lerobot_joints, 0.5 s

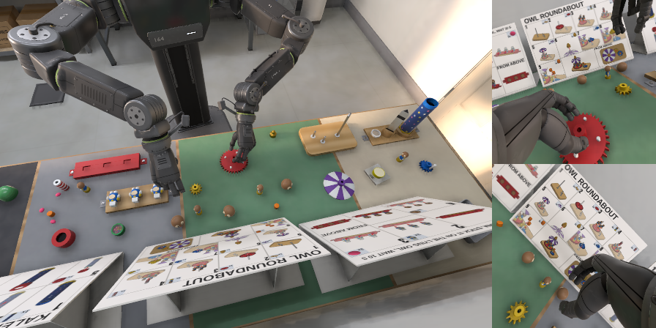R joints 103 28 -108 77 -108 59 -119, 669 -136 148, -1 0 -100, 100 -6 -1, 36, tips 12 15 104, 20 63 105, 5 64 105, -8 34 56, -18 32 50. L joints 74 39 -88 101 46 -49 84, 576 55 48, 0 -42 -91, -100 -1 0, 35, tips 12 -16 104, 20 -63 105, 5 -63 105, -8 -34 55, -18 -33 50. Torso joints 635. Base. Camera 982 -77 726, -45 20 -87, 36 93 3
{"right_j1.pos": 102.5, "right_j2.pos": 28.3, "right_j3.pos": -108.3, "right_j4.pos": 77.1, "right_j5.pos": -108.2, "right_j6.pos": 59.0, "right_j7.pos": -119.4, "right_grip.pos": 44, "right_thumb_x.pos": 12.5, "right_thumb_y.pos": 15.1, "right_thumb_z.pos": 104.3, "right_index_x.pos": 19.8, "right_index_y.pos": 63.3, "right_index_z.pos": 105.4, "right_middle_x.pos": 5.2, "right_middle_y.pos": 63.8, "right_middle_z.pos": 105.3, "right_ring_x.pos": -8.3, "right_ring_y.pos": 33.9, "right_ring_z.pos": 55.9, "right_little_x.pos": -17.6, "right_little_y.pos": 32.5, "right_little_z.pos": 50.4, "left_j1.pos": 73.6, "left_j2.pos": 39.2, "left_j3.pos": -88.4, "left_j4.pos": 100.8, "left_j5.pos": 45.6, "left_j6.pos": -49.5, "left_j7.pos": 83.7, "left_grip.pos": 44, "left_thumb_x.pos": 12.2, "left_thumb_y.pos": -15.7, "left_thumb_z.pos": 104.5, "left_index_x.pos": 20.1, "left_index_y.pos": -63.4, "left_index_z.pos": 105.5, "left_middle_x.pos": 5.3, "left_middle_y.pos": -63.4, "left_middle_z.pos": 105.3, "left_ring_x.pos": -8.4, "left_ring_y.pos": -34.0, "left_ring_z.pos": 55.4, "left_little_x.pos": -18.2, "left_little_y.pos": -32.6, "left_little_z.pos": 50.2, "t1.pos": 635.4, "forward.pos": 0.0, "left.pos": 0.0, "turn_left.pos": 0.0}

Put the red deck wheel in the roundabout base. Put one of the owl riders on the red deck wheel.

{"right_j1.pos": 92.8, "right_j2.pos": 17.2, "right_j3.pos": -108.7, "right_j4.pos": 57.7, "right_j5.pos": -109.3, "right_j6.pos": 51.7, "right_j7.pos": -122.9, "right_grip.pos": 45, "right_thumb_x.pos": 12.8, "right_thumb_y.pos": 15.3, "right_thumb_z.pos": 104.1, "right_index_x.pos": 19.8, "right_index_y.pos": 63.0, "right_index_z.pos": 105.4, "right_middle_x.pos": 5.1, "right_middle_y.pos": 63.9, "right_middle_z.pos": 105.4, "right_ring_x.pos": -7.6, "right_ring_y.pos": 33.9, "right_ring_z.pos": 55.5, "right_little_x.pos": -17.3, "right_little_y.pos": 32.5, "right_little_z.pos": 50.5, "left_j1.pos": 71.0, "left_j2.pos": 38.2, "left_j3.pos": -88.7, "left_j4.pos": 99.1, "left_j5.pos": 42.7, "left_j6.pos": -47.9, "left_j7.pos": 84.4, "left_grip.pos": 44, "left_thumb_x.pos": 12.2, "left_thumb_y.pos": -15.4, "left_thumb_z.pos": 104.5, "left_index_x.pos": 20.3, "left_index_y.pos": -63.7, "left_index_z.pos": 105.7, "left_middle_x.pos": 5.2, "left_middle_y.pos": -63.6, "left_middle_z.pos": 105.4, "left_ring_x.pos": -8.4, "left_ring_y.pos": -34.0, "left_ring_z.pos": 55.5, "left_little_x.pos": -18.1, "left_little_y.pos": -32.6, "left_little_z.pos": 50.2, "t1.pos": 635.4, "forward.pos": 0.0, "left.pos": 0.0, "turn_left.pos": 0.0}
